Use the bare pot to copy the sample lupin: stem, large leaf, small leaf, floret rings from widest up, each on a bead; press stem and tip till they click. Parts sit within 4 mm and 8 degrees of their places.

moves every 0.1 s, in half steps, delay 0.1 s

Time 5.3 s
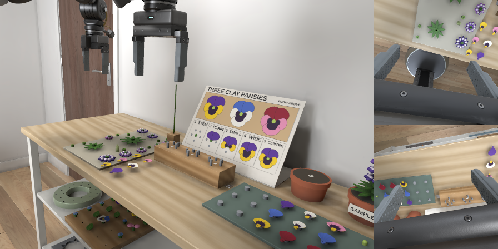C516 R487521391500600500423500563110e457439336 L417530501500600500577500437110e356459492

hold
L489500511500498500500
L474500530500492500500e473484519
L455500551500486500500e450470531
R497498501 L439498563500482500500e437462537
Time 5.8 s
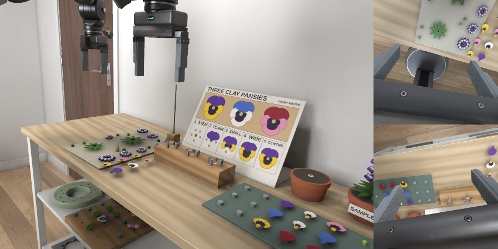C516 R487521391500600500423500563110e457439336 L413530506500600500580500440110e351457495

L424498568500480500500e427474550
L418498572500478500500e424486557
L416498571500478500500e422494558
L416500567500478500500e422496552
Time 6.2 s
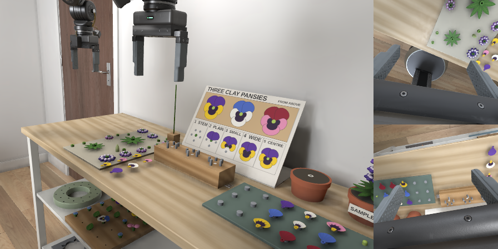C516 R487521391500600500423500563110e457439336 L396529521500600500589500454110e337453506

L420502558500480500500e428498544
L427500550500482500500
L437500541500484500500
L448500532500488500500
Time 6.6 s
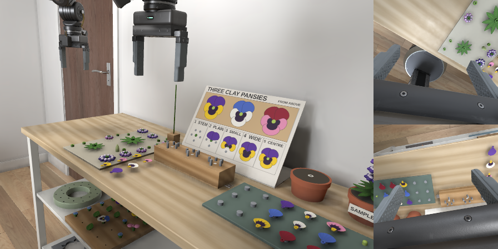C516 R487521391500600500423500563110e457439336 L384530530501600500593500464110e324453513

L465500522499492502500
hold
hold
hold
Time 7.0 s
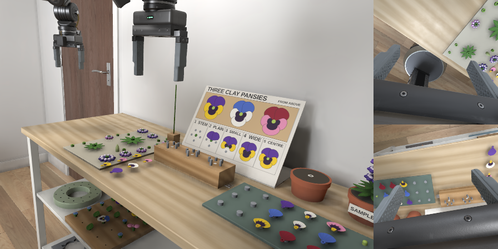C516 R487521391500600500423500563110e457439336 L379530533500600500594500467110e320453515

hold
B501500502
B508500511
B520500528
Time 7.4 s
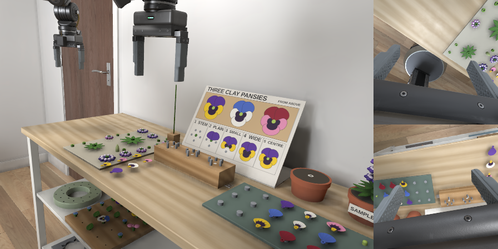C516 R487520393500600500422500563110e458439338 L379529533500600500595500468110e320453516

R501502507 L500504506 B532501547
R505504515 B540502560
R502502516 L497508512498498499500 B544503565
B543502562
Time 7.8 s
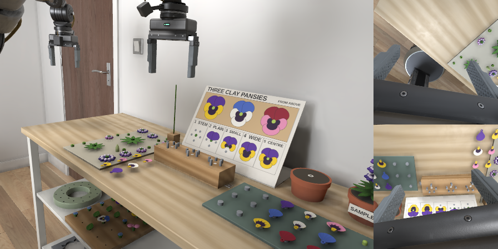C516 R494521431500600500413500550110e472439372 L364530553500600500599500483110e308453525

R494496498 B536502552
B526501538
B514501520
R502498490 L503494493
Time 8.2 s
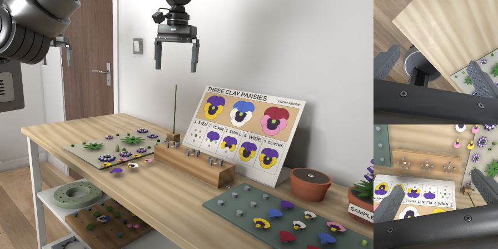C516 R493521460500600499408500539110e480439398 L350530565500600499600500495110e298453531

R503498488 L505496493502502501500
L502496494
R498500499
hold
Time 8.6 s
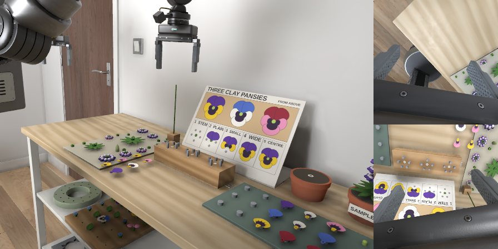C516 R494521458500600500408500539110e480439397 L351529564500600500600500494110e299453531

hold
hold
hold
hold
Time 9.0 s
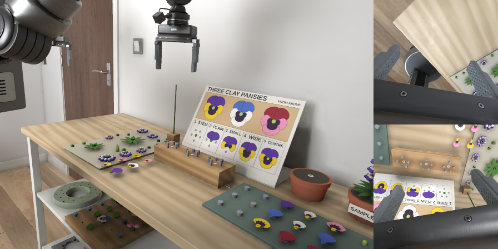C516 R494521458500600500408500539110e480439397 L351530564500600500600500494110e299453531

hold
hold
R500500500
R504498495500498500500
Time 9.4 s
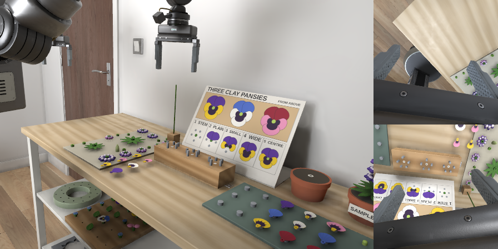C516 R494521458500600500408500539110e480439397 L351530565500600500600500494110e299453531

R508498490503496499500
R514498486505492498500
R520498482507490499500e500502470
R525496476508488497500
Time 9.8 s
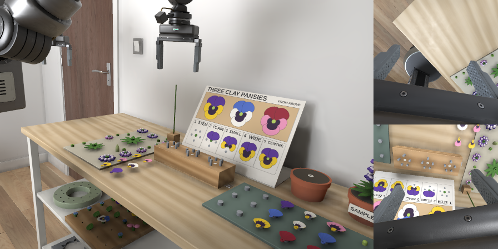C516 R497520455501600503406499534110e480440393 L351530564500600500600500494110e299453531

R529496473508484497500
R531498467509480495500e501512451
R535502463511478494500e500514444
R537506459513476495500e500518437
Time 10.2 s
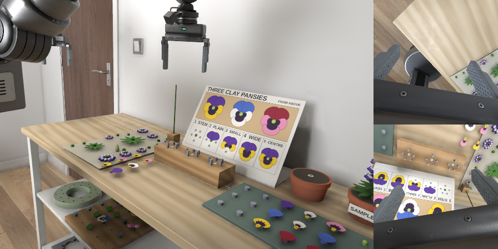C516 R502520450503600509403501524110e480442384 L351530565500600500600500494110e299453531

R537510457513472495500e504524434
R537514457514470493500e504530432
R536520456515466491500e503536430
R532528459515464489500e503544430
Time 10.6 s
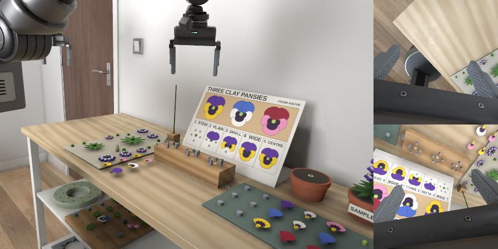C516 R510523441504598521400504501110e481447371 L351530564500600500600500494110e299453531

R529534462515460489500
R525540467516456487500
R522546474517452485500
R515554485518450484500e512572444
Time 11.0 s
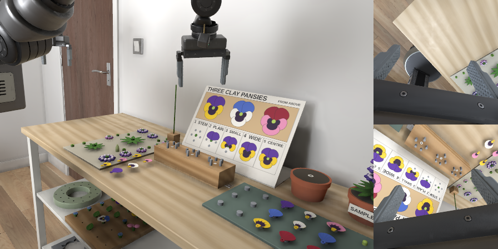C516 R515531435504594533405514472110e482458358 L351530564500600500600500494110e299453531

R509558495517448481500e515578454
R502560505517446481500e515578463
R497562518518442477500e516582472
R491560531517438475500e519582480
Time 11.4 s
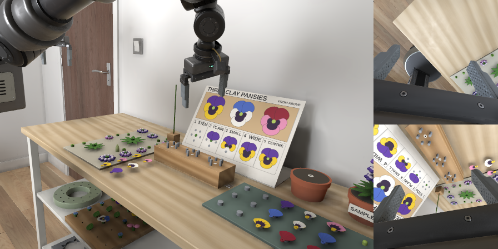C516 R515543437502589546424531442110e485473350 L351530564500600500600500494110e299453531

R485558541519438471500e521584491
R481554551517436470500e523580501
R476548562518436466500e523574512
R471542570517434464500e526568522
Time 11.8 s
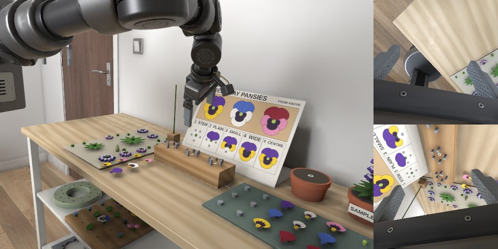C516 R512554447498583556463551423110e489489350 L351530564500600500600500494110e299453531

R468534576519436460500e524560525
R465526579518436458500e525552539
R465518579517436455500e526544541
R465510579515438454500e526532546
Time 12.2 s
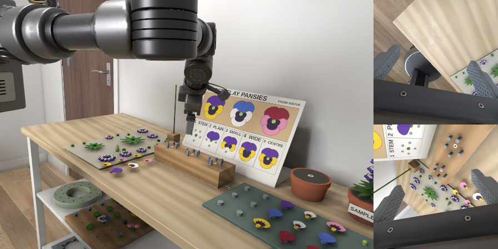C516 R506558460495578563507563422110e494500357 L351530564500600500600500494110e299453531

R465504579516438452500e525524549
R465500574516440452500e523516549
R467494569514444452500
R469490563514448452500
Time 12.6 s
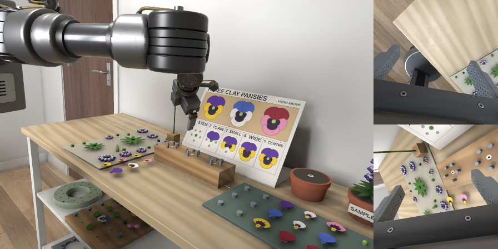C516 R499558475493574567555559441110e499503366 L351530565500600500600500494110e299453531

R472486558511450453500e516500546
R476484553510454454500e514498540
R480482548510458454500e512484540 Le500498500
R483484541510462456500e508482534
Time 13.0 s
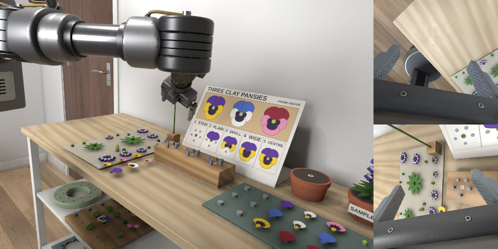C516 R494556486494571570586540468110e501503374 L351530565500600500600500494110e299453531

R486476538508462456500e506474533
R487474536506464455500e506470533
R490480528505470463500e504476526
R493486521503478471500e503484519
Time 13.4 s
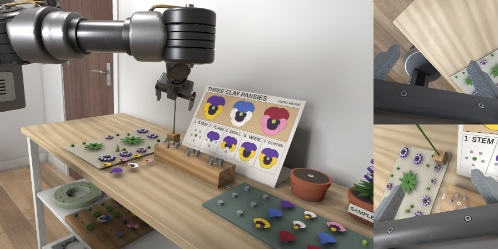C516 R492552492497569572598515490110e502498380 L351530565500600500600500494110e299453531

R496486516504482476500e501482513
R497488512502484479500
R499490508502488484500
R500494506500492489500
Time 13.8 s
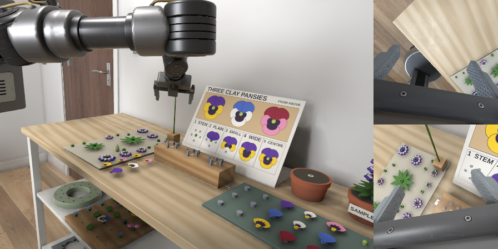C516 R492550494499568573600502500110e503496383 L351530564500600500600500494110e299453531

R498496504500496494500
R499498502
hold
hold
R498514510500502500491
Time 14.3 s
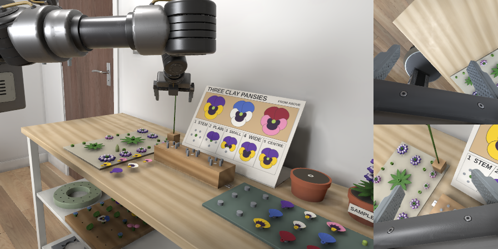C516 R492550495499568573600500502110e503495383 L351530564500600500600500494110e299453531

R495532522500508500460
R490554535500518500460
R484566543500530500460
R474576546500536500460
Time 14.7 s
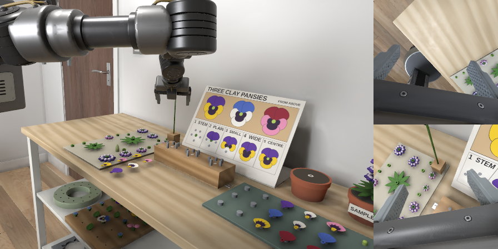C516 R490558500507568573600500491076e504495392 L351530564500600500600500494110e299453531

R467578543500538500500
R469580543502538501500
R477582545502540501500
R490578550500538500500
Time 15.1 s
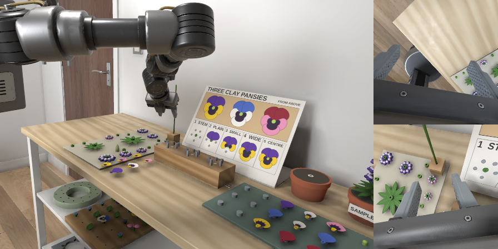C516 R485572508522568570595500469050e503497415 L351530564500600500600500494110e299453531

R500568552501534498500
R510552550501522498500
R514538538
R513520521
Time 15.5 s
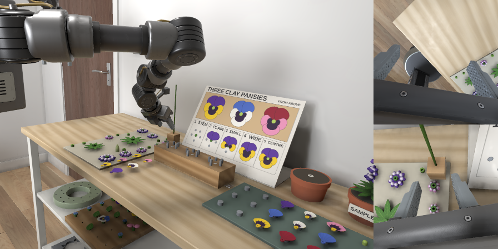C516 R486585519536568564587500451050e499502432 L351530565500600500600500494110e299453531

hold
hold
hold
hold
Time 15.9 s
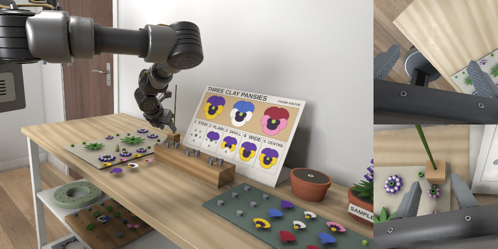C516 R487586519536568564587500451050e499503433 L351530564500600500600500494110e299453531

hold
R509504515500500500494
R519510532500500500484
R524512542
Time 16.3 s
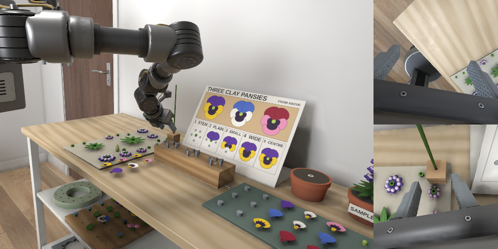C516 R488586521536568564587500451050e498503434 L351530564500600500600500494110e299453531

R522512542500500500475
R520508536e489500526
R518506529500500500500
R513502516
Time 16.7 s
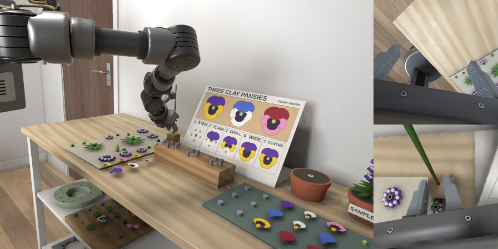C516 R492589529536568564587500451024e496504439 L351530565500600500600500494110e299453531

hold
R499500502
R500500500500500500476
hold
hold
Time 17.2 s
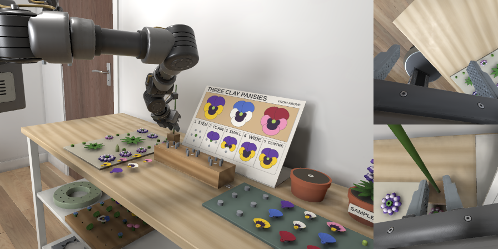C516 R493589530536568564587500451022e496504440 L351530564500600500600500494110e299453531

hold
hold
hold
R498496499
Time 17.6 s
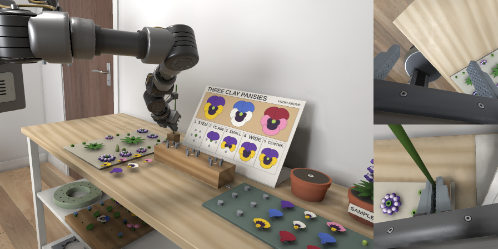C516 R493589530536568564587500451004e496504440 L351530564500600500600500494110e299453531

R500478500
R500456500
R500438500
R499432497
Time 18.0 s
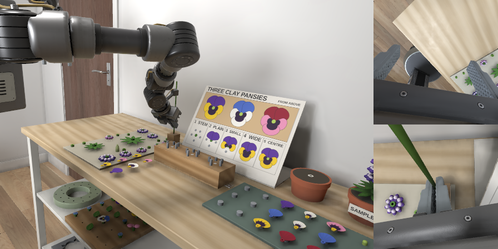C516 R493581530536568564587500451004e497500438 L351530564500600500600500494110e299453531

R504428480
R509428458
R520440426500504500500e523464425
R529458404500508500500e525478409
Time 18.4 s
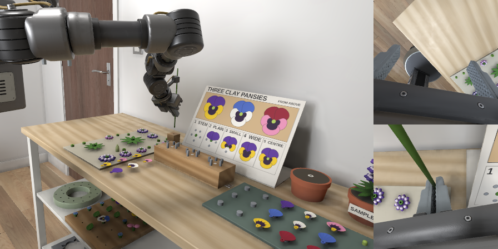C516 R495569523536568564587500451004e500493429 L351530565500600500600500494110e299453531

R544474388500510500500e526492390
R555484384500510500500e524506376
R566486389500510500500
R574484396499512502500
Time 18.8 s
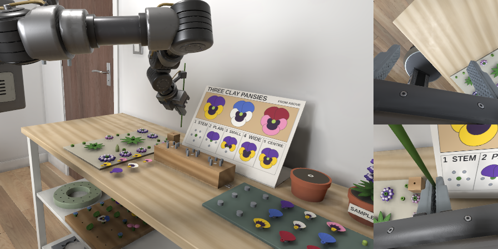C516 R505565502540568562584500445004e504493406 L351530564500600500600500494110e299453531

R582484406497512501500
R590486414498514499500
R596484421501514498500
R599480424500514500500
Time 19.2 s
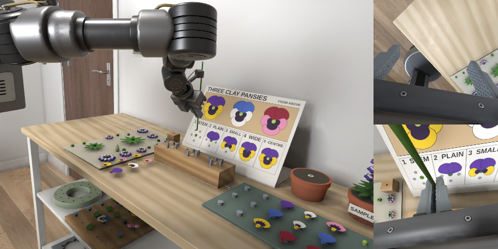C516 R521562485545568558579500438004e503498385 L351530564500600500600500494110e299453531

R602478426500514500500
R604474426500514500500
R603474430501516498500
R604472433500518500500
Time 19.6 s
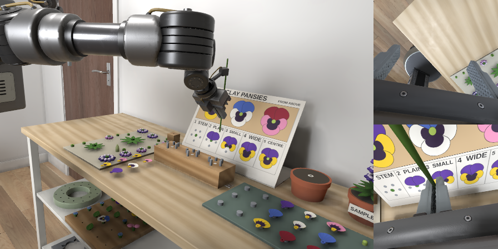C516 R543557469551568553572500430004e500503371 L351530564500600500600500494110e299453531

R599472433500518500500
R599472429500518500500
R597478423499518497500
R598480422499520497500
